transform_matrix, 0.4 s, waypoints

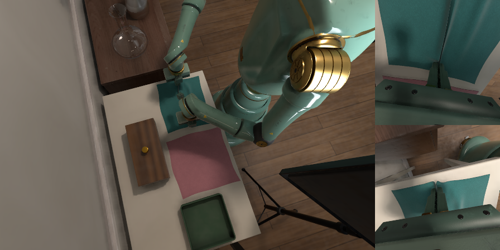R 414 37 834, 0 0 -100, -95 -32 0, 2. L 348 240 834, 1 0 -100, -95 -31 -1, 3. Base. Camera 351 517 1738, 1 -28 -96, -100 -4 0
right matrix: 0.323 -0.946 -0.002 0.414 -0.946 -0.323 -0.003 0.037 0.002 0.003 -1.000 0.834; gripper: 0.002
left matrix: 0.307 -0.952 0.006 0.348 -0.952 -0.307 0.003 0.240 -0.001 -0.006 -1.000 0.834; gripper: 0.003
base: 0.000 0.000 0.000

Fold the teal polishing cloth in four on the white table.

right matrix: 0.323 -0.946 0.015 0.415 -0.946 -0.323 0.006 0.036 -0.001 -0.016 -1.000 0.843; gripper: 0.000
left matrix: 0.307 -0.951 0.040 0.347 -0.952 -0.307 0.013 0.241 0.000 -0.042 -0.999 0.843; gripper: 0.000
